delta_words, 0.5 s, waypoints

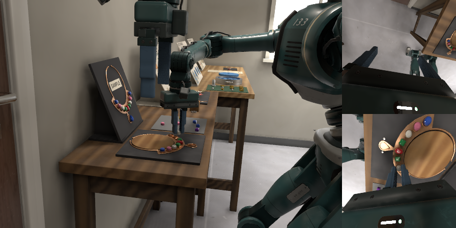R 35 303 928, 1 100 0, -94 1 -33, 13. L -20 86 502, 0 100 0, 16 0 99, 110. Base. Camera 349, 1 26 96, 100 -4 0

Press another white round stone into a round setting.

R right 1 down 17 away 1 close 5 L right 0 B500500500
